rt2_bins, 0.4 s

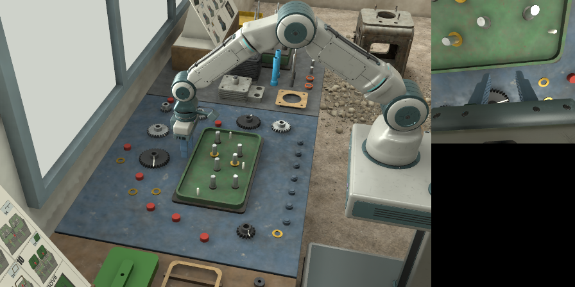R 657 77 88, 0 0 -100, 0 100 0, 41. Base. Camera 282 1265 1039, 19 -78 -60, -97 -24 1

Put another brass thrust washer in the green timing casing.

0 163 180 95 128 129 128 160 128 128 128
